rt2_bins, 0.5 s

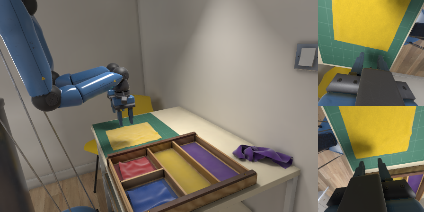R 418 -78 912, 0 0 -100, 100 -1 0, 40. L 434 134 911, 0 0 -100, -100 -2 0, 40. Base. Camera 195 -1021 1286, 37 88 -31, 91 -41 -7

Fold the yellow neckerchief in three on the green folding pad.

0 128 128 89 128 128 128 148 128 128 89 128 128 128 145 128 128 128
